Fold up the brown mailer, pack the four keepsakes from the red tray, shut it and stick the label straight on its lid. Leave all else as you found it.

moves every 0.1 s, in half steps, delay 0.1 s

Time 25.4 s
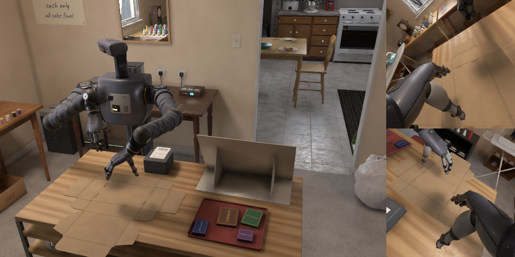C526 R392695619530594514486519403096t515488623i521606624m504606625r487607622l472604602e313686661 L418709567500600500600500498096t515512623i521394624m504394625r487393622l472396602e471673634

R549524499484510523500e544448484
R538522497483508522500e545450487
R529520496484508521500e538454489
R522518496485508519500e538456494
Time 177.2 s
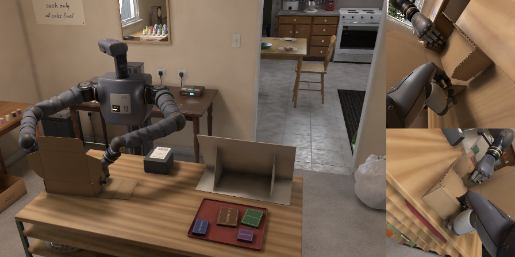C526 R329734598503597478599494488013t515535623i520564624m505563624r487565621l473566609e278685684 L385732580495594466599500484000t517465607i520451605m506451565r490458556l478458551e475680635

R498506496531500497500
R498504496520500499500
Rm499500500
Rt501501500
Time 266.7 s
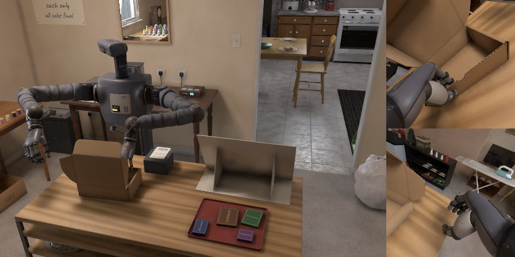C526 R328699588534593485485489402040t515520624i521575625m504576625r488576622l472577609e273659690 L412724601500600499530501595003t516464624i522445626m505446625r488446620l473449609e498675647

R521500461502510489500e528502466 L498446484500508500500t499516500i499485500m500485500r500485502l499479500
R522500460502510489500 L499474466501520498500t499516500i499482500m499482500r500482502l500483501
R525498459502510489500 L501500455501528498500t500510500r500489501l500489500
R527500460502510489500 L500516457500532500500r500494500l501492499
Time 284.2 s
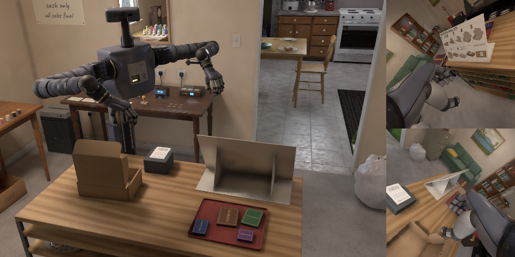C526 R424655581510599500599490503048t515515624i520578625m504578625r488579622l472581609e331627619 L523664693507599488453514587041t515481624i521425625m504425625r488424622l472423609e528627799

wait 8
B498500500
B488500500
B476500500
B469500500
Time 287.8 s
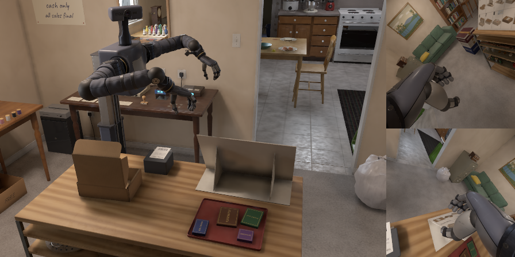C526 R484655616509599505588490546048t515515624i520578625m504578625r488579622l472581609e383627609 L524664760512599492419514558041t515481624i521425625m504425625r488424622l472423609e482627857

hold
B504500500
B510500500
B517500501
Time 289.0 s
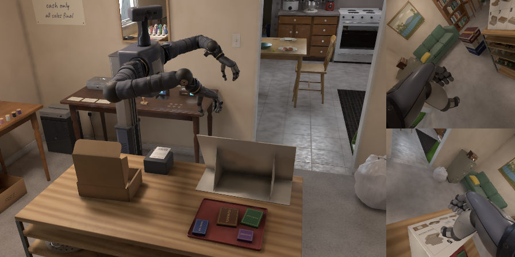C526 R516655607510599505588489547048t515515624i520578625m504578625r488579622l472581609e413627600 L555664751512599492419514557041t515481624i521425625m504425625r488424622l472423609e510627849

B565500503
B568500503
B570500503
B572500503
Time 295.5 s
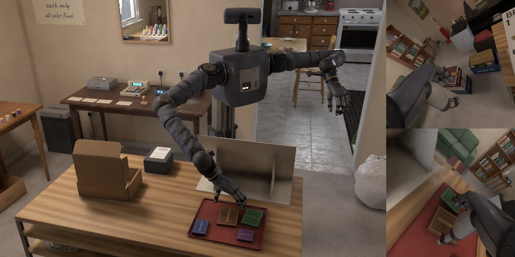C526 R529724534501600500597499478092t515493624i521600625m504600626r488601622l472600604e464642594 L659664619503599486479514597041t515481624i521425625m504425625r488424622l472423609e694627719

hold
R497498501
R496496502
R495494504
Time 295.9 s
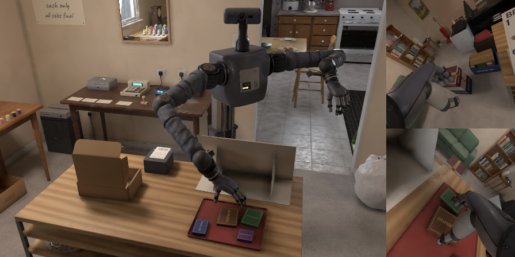C526 R529724534501600500597499478092t515493624i521600625m504600626r488601622l472600604e464641595 L659664619503599486479514597041t515481624i521425625m504425625r488424622l472423609e694628719

R497494505
hold
hold
R500504500
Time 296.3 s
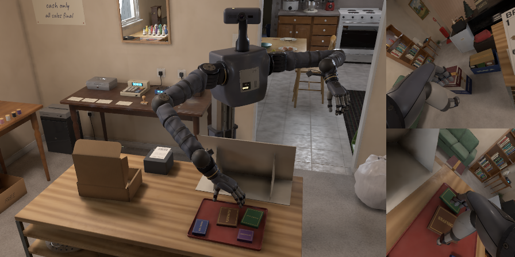C526 R529723534501600500597499478092t515493624i521600625m504600626r488601622l472600604e463641595 L659664619503599486479514597041t515481624i521425625m504425625r488424622l472423609e694628719

R502522501
R503540502
R502548501
R500544500
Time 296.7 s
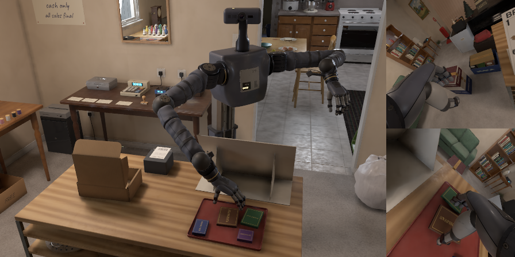C526 R529727535501600500597499478092t515493624i521600625m504600626r488601622l472600604e464643594 L659664619503599486479514597041t515481624i521425625m504425625r488424622l472423609e694628719

R500534500
R501522503
R499512502
hold
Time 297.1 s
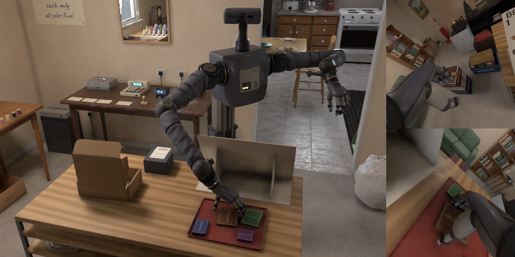C526 R529735535501600500597499477092t515493624i521600625m504600626r488601622l472600604e467647594 L659664619503599486479514597041t515481624i521425625m504425625r488424622l472423609e694628719

hold
hold
Rt500509500i500491500m500492500r500492500l500485505
Rt500513500i500487500m500489500r500489500
Rt500511500i500488500m500489500r500489500
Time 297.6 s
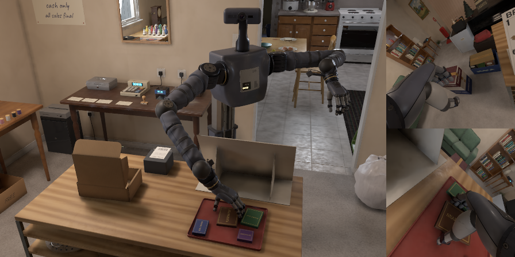C526 R529735535501600500597499477087t515495625i521597625m504598626r488598622l472596606e467647594 L659664619503599486479514597041t515481624i521425625m504425625r488424622l472423609e694628719

Rt499500500i500499500m500497500l500498501
Rt500516501i500495501r500499500l500503500
Rt501532499i500488500m500496499r500499500
Rt502542495i499481499m500492499r500497500
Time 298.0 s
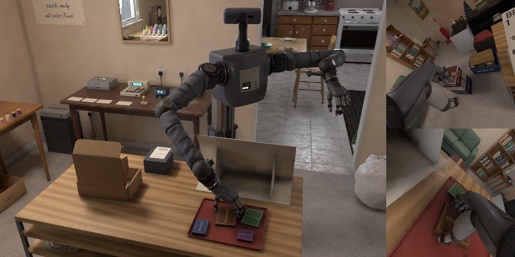C526 R529735535501600500597499478076t516499624i521590625m504591626r487591622l472587609e467647594 L659664619503599486479514597041t515481624i521425625m504425625r488424622l472423609e694628719

Rt501538495i499480499m500490499
Rt501538495i499478499m500488499r500495500l500499500
Ri500477499r501494500
R502490501t500537495m501488499
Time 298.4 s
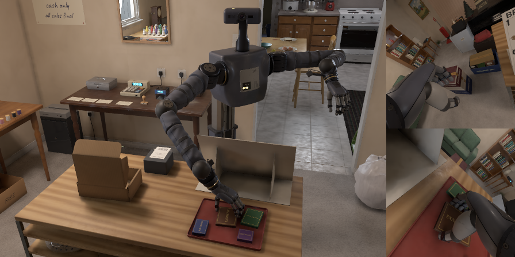C526 R529735535501600500597499477074t516503625i520592625m503592625r487593621l472588609e467647594 L659664619503599486479514597041t515481624i521425625m504425625r488424622l472423609e694628719

R502474501
R502450501
R500422500e477460509
R501426498e485464504
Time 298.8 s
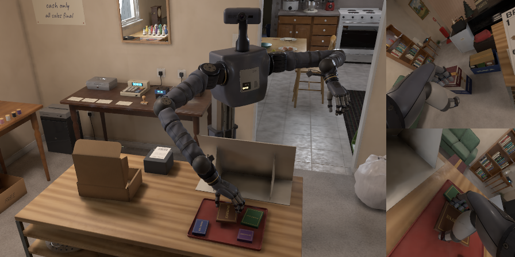C526 R529728535501600500597499478074t516503625i521591625m504592625r488592621l472588609e465644594 L659664619503599486479514597041t515481624i521425625m504425625r488424622l472423609e694628719

R500460500
hold
hold
hold
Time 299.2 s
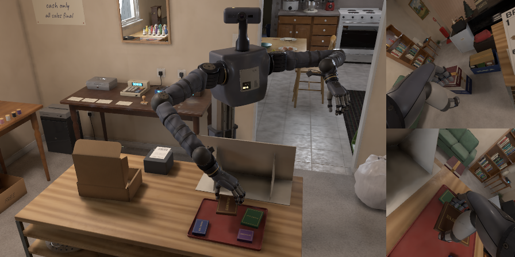C526 R529721535501600500597499477074t516503625i521591625m504592625r488592621l472588609e463639595 L659664619503599486479514597041t515481624i521425625m504425625r488424622l472423609e694627719

R459488518500514500500
R417476538500530500500
R394472547500536500500
R395474545500536500500
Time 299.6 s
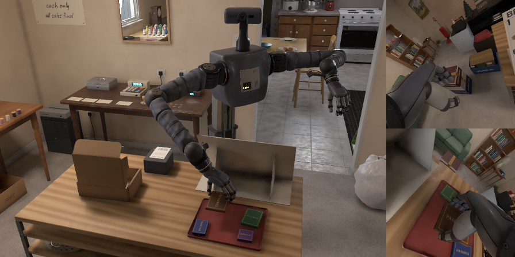C526 R518718539500600500593499464074t516503625i521591625m504592625r488592621l472588609e455637602 L659664619503599486479514597041t515481624i521425625m504425625r488424622l472423609e694627719

R399476543500536500500
R406476540500536500500
R407478542500536500500e452478586
R407482546500534500500
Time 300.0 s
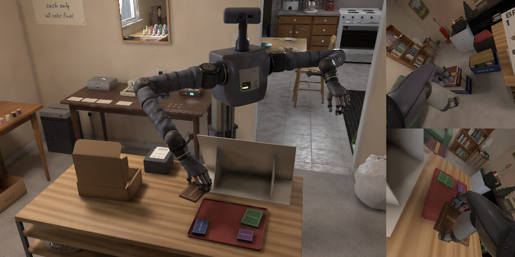C526 R497712549500600499580499441074t516503625i521591625m504592625r488592621l472588609e441630620 L659664619503599486479514597041t515481624i521425625m504425625r488424622l472423609e694627719

R408484552501534498500
R406486555502536501500
R408490559502536501500
R412494564500536500500t499537495
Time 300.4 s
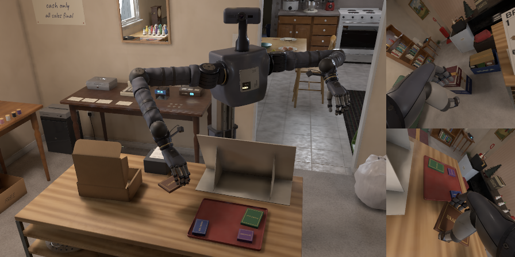C526 R477709560500600499562499422074t516503625i521591625m504592625r488592621l472588609e434624640 L659664619503599486479514597041t515481624i521425625m504425625r488424622l472423609e694627719

R415496570500536500500
R418496575502536501500
R420500577502534501500
R421502575500534500500
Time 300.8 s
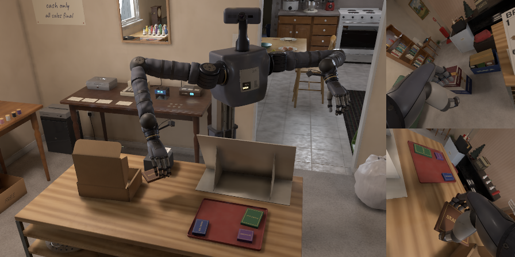C526 R459708575500600499539499408074t515503625i521591625m504592625r488592621l472588609e433615658 L659664619503599486479514597041t515481624i521425625m504425625r488424622l472423609e694627719

R420504574500536500500
R417506570500536500500
R413504558500536500500
R408502544502536501500
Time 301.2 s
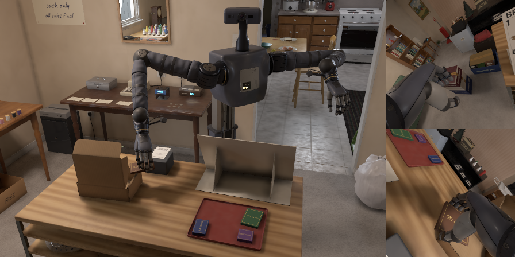C526 R441710591500600499513499401074t514503625i521591625m504593625r488591621l472588609e435610673 L659664619503599486479514597041t515481624i521425625m504425625r488424622l472423609e694627719

R402504524502534501500t502537495r500495500
R399506507500532500500
R402508495500528500500
R406510490502524501500
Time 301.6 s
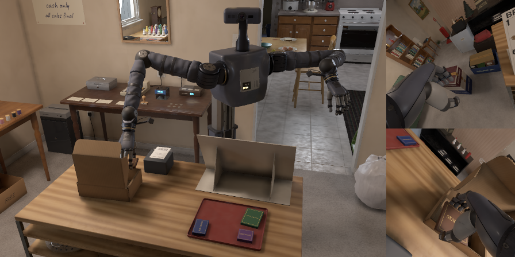C526 R421711595501600499488499401074t514503625i521592625m504593625r488589621l472588609e436613680 L659664619503599486479514597041t515481624i521425625m504425625r488424622l472423609e694627719

R417514483502516501500t503537495m500487499r500496501
R426516477499508502500
R432518476
R437522475
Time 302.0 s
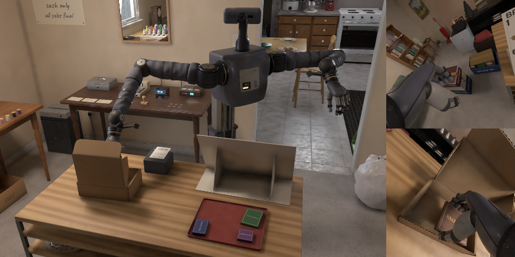C526 R403714591501600499478499402074t516503625i521592625m504593626r488588622l472588609e434623678 L659664619503599486479514597041t515481624i521425625m504425625r488424622l472423609e694627719

R453538476
R472554477
R488562485
R497562491
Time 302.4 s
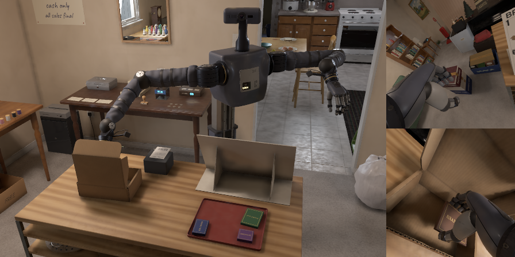C526 R394723586501600499479499402074t516503625i521592625m504592626r488587622l472588609e433637672 L659664619503599486479514597041t515481624i521425625m504425625r488424622l472423609e694627719

R499550497
R501536498
R500526500
R500520500
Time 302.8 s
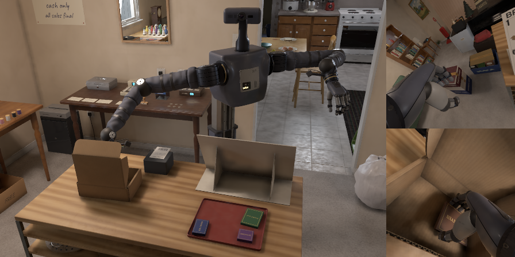C526 R394733585500600499479499402074t516503625i521591625m504592626r488587622l472588609e434646669 L659664619503599486479514597041t515481624i521425625m504425625r488424622l472423609e694627719

R499514502
Re497498491
Rt500538495
hold
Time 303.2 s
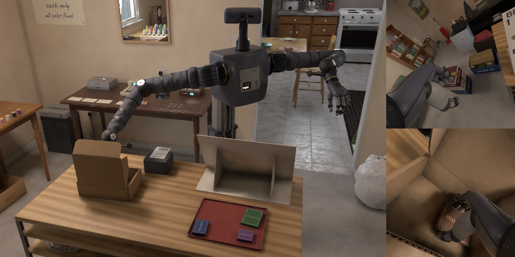C526 R394735585498600498479498402074t517503625i521591625m504592626r488587621l472588609e434647668 L659664619503599486479514597041t515481624i521425625m504425625r488424622l472423609e694627719

R499506502t499529498i499483500m500491499
Rt500510500i500494500m500497500r500499500
Rt501499500i500501500m500501500r500501499l500501500
Rt501498500i500502500m500502500r500502500l500502500
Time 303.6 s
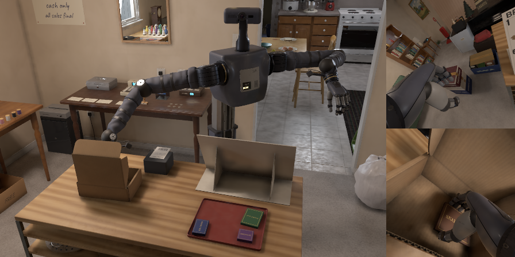C526 R394735585499600498479498402075t516502625i521592625m504593626r488587621l472588609e434647668 L659664619503599486479514597041t515481624i521425625m504425625r488424622l472423609e694627719

Rt500497500i500503500m500503500r500504500l501501500
Rt500497500i500504500m500504500r500506500l500503499
Rt499494500i500506500m500505500r500512500l499510496
Rt499496500i500504500m500503500r500512500
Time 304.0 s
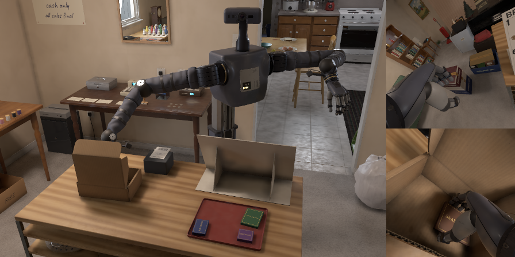C526 R394735586499600498479498402084t517498625i521597625m504597626r488591621l473592608e434647668 L659664619503599486479514597041t515481624i521425625m504425625r488424622l472423609e694627719

Rr500509500l500506497
Rt499500500r500502501
Rr500499501
R500492500
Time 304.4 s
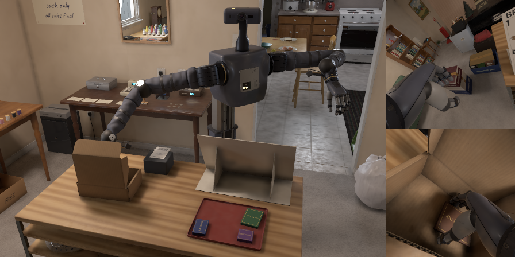C526 R394736585500600499479499402090t515495625i521600625m504599626r488602621l473597606e434647667 L659664619503599486479514597041t515481624i521425625m504425625r488424622l472423609e694627719

R500486500
R500474500
R500464500
R502454501l499503499
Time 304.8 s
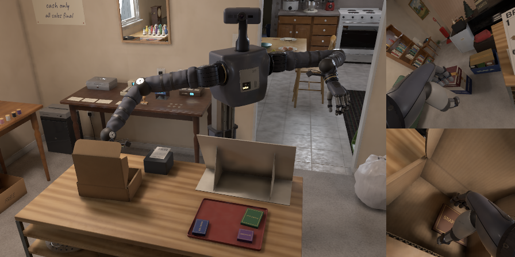C526 R394731585500600499479499402090t515495625i521600625m504599626r488600622l473597606e433645668 L659664619503599486479514597041t515481624i521425625m504425625r488424622l472423609e694627719

R503448502
R511440509
R521436519
R540448527
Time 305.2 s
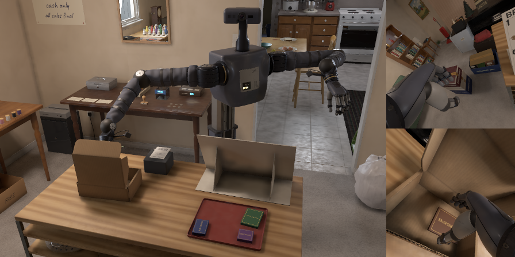C526 R396720587500600499478499402090t515495625i521600625m504599626r488600622l472600605e433636671 L659664619503599486479514597041t515481624i521425625m504425625r488424622l472423609e694627719

R559466530
R569478529501498498500
R573482527501492498500
R572486522500480500500
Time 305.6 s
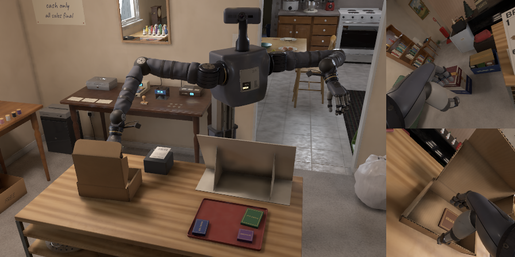C526 R408713593500600499480499402090t515495625i521600625m504599626r488600622l472600605e434621678 L659664619503599486479514597041t515481624i521425625m504425625r488424622l472423609e694627719

R570492513500470500500
R563494506501466498500
R555496501501464498500
R552496498499462497500
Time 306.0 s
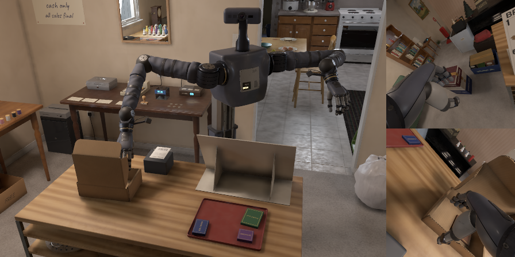C526 R423710595499600499501500400090t515495625i521600625m504599626r488600622l472600605e436620684 L659664619503599486479514597041t515481624i521425625m504425625r488424622l472423609e694627719

R551496496500462500500
R554496491500464500500
R560496482501464498500
R564496468501464498500
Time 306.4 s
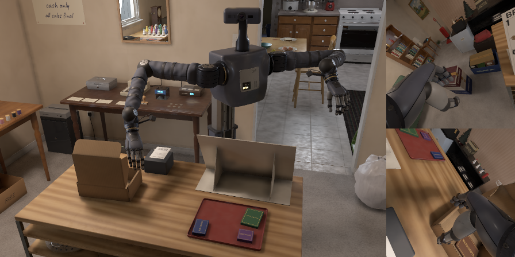C526 R434710594500600499528499404090t515495625i521600625m504599626r488600622l472600605e437627687 L659664619503599486479514597041t515481624i521425625m504425625r488424622l472423609e694627719

R569496455500464500500
R576498440500466500500
R580500431500468500500
R579500428500470500500
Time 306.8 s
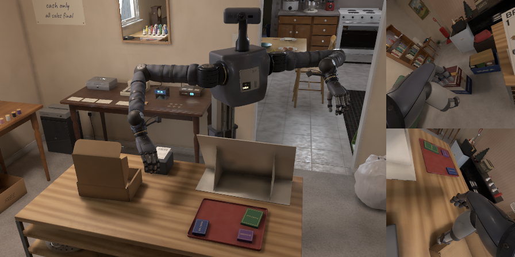C526 R449709583500600500552500415090t515495625i521600625m504599626r488600622l472600605e434630677 L659664619503599486479514597041t515481624i521425625m504425625r488424622l472423609e694627719

R578498427500470500500
R578498430500470500500
R579498432498472499500
R580500433498474499500
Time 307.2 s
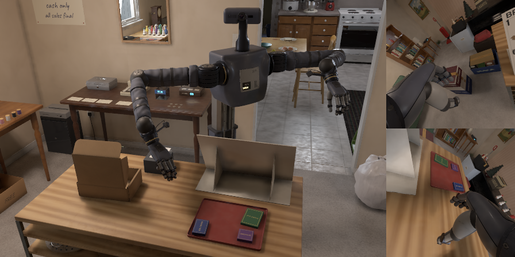C526 R466709568500600500570500429090t515495625i521600625m504599626r488600622l472600605e432631657 L659664619503599486479514597041t515481624i521425625m504425625r488424622l472423609e694627719

R583502437500476500500
R588506441500480500500
R590510445500484500500
R592512448500488500500
